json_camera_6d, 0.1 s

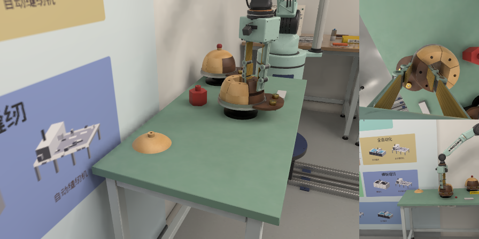R 285 -141 1134, 3 90 43, -59 -33 74, 47. Base. Camera 512, -2 -90 -43
{"arm": {"position": [0.285, -0.141, 1.134], "rotation": [-0.810, 0.270, -0.521, -0.586, -0.332, 0.739], "gripper": 0.047}, "base": [0.000, 0.000, 0.000]}

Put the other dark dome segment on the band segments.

{"arm": {"position": [0.285, -0.137, 1.136], "rotation": [-0.810, 0.269, -0.522, -0.586, -0.331, 0.739], "gripper": 0.038}, "base": [0.000, 0.000, 0.000]}
